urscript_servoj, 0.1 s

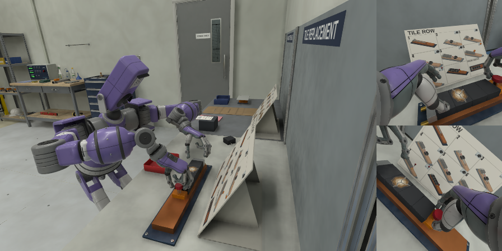R joints 138 37 -94 97 83 -61 30, 597 -57 80, 0 -1 -100, 83 56 -1, 33, tips 15 22 124, 24 71 125, 6 70 125, -10 40 66. L joints 124 62 -80 136 44 -74 106, 532 134 101, 34 -40 -85, -92 -34 -21, 68, tips 15 -5 124, 24 -88 126, 6 -88 125, -10 -40 66. Torso joints 289. Base. Camera 1081 -536 561, -62 70 -35, 76 65 -5
servoj([2.4131, 0.6528, -1.6357, 1.6903, 1.4571, -1.0564, 0.5161]) # right
rq_move(167) # right
set_thumb([0.015, 0.022, 0.124]) # right
set_index([0.024, 0.071, 0.125]) # right
set_middle([0.006, 0.070, 0.125]) # right
set_ring([-0.010, 0.040, 0.066]) # right
servoj([2.1671, 1.0894, -1.3877, 2.3734, 0.7759, -1.2994, 1.8501]) # left
rq_move(75) # left
set_thumb([0.015, -0.005, 0.124]) # left
set_index([0.024, -0.088, 0.126]) # left
set_middle([0.006, -0.088, 0.125]) # left
set_ring([-0.010, -0.040, 0.066]) # left
set_torso([0.289])
set_base([0.000, 0.000, 0.0000])

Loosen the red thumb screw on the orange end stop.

servoj([2.4689, 0.5714, -1.6921, 1.7565, 1.2415, -1.2605, 1.1441]) # right
rq_move(166) # right
set_thumb([0.015, 0.023, 0.125]) # right
rq_move(74) # left
set_thumb([0.015, -0.005, 0.125]) # left
set_index([0.024, -0.089, 0.126]) # left
set_ring([-0.010, -0.040, 0.067]) # left
